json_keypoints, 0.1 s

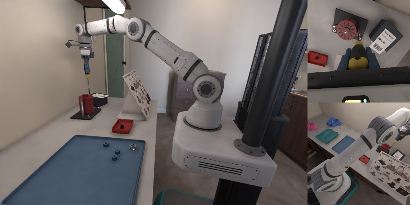R 750 -174 1051, -1 -1 -100, 56 -83 0, 31. Base. Camera 156 613 1164, 19 -93 -31, -97 -22 6
{"arm": {"points": [750.4, -173.5, 1170.7, 735.4, -153.1, 1050.6, 764.2, -195.8, 1050.8]}, "base": [0.0, 0.0, 0.000]}

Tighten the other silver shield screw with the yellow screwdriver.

{"arm": {"points": [749.7, -174.6, 1168.3, 737.4, -158.1, 1048.3, 760.8, -192.8, 1048.4]}, "base": [0.0, 0.1, 0.000]}
